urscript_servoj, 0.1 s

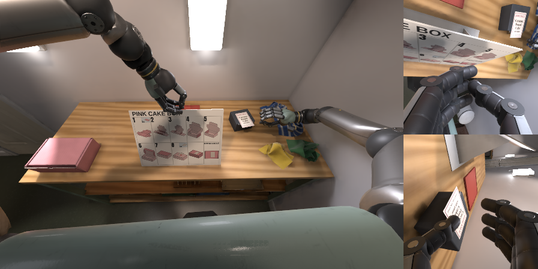R joints 65 57 -96 49 -20 80 41, 605 -375 953, 21 94 -26, 5 25 97, 29, tips 0 -24 145, 23 23 146, 0 23 146, -23 23 146. L joints 119 38 -101 111 -62 26 -91, 506 49 1165, 5 -40 -91, 11 -91 41, 0, tips 0 4 144, 23 -1 145, 0 -9 147, -23 -3 145. Torso joints 786. Base. Head -4 54. Camera 129 -7 1502, 58 -4 -81, -7 -100 0
servoj([1.1408, 0.9946, -1.6820, 0.8508, -0.3559, 1.3892, 0.7199]) # right
rq_move(196) # right
set_thumb([0.000, -0.024, 0.145]) # right
set_index([0.023, 0.023, 0.146]) # right
set_middle([0.000, 0.023, 0.146]) # right
set_ring([-0.023, 0.023, 0.146]) # right
servoj([2.0700, 0.6597, -1.7580, 1.9365, -1.0888, 0.4463, -1.5802]) # left
rq_move(255) # left
set_thumb([0.000, 0.004, 0.144]) # left
set_index([0.023, -0.001, 0.145]) # left
set_middle([0.000, -0.009, 0.147]) # left
set_ring([-0.023, -0.003, 0.145]) # left
set_torso([0.786])
set_base([0.000, 0.000, 0.0000])
set_head([-0.0676, 0.9410])

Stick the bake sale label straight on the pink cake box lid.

servoj([1.1282, 0.9878, -1.6803, 0.8361, -0.3505, 1.3934, 0.7149]) # right
set_index([0.023, 0.022, 0.146]) # right
set_middle([0.000, 0.022, 0.146]) # right
set_ring([-0.023, 0.022, 0.146]) # right
servoj([2.0700, 0.6607, -1.7578, 1.9376, -1.0887, 0.4464, -1.5799]) # left
rq_move(254) # left
set_thumb([0.000, -0.002, 0.141]) # left
set_middle([0.000, -0.002, 0.145]) # left
set_ring([-0.023, -0.002, 0.145]) # left
